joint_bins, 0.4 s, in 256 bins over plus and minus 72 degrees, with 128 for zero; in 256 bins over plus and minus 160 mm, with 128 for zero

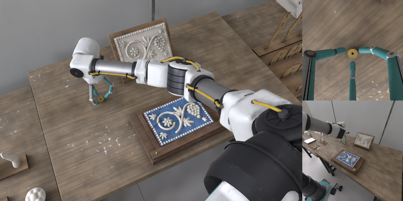R joints 55 19 -65 60 56 -84 -146, 678 -176 33, 0 0 -100, -100 -3 0, 38, tips 0 -26 200, 21 12 199, -21 13 199. Torso joints 513. Base. Camera 51 97 997, 40 -37 -84, -68 -73 0

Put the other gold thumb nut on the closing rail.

127 127 127 126 127 130 128 58 128 128 128 128 128 128 128 128 128 128 128 128 128
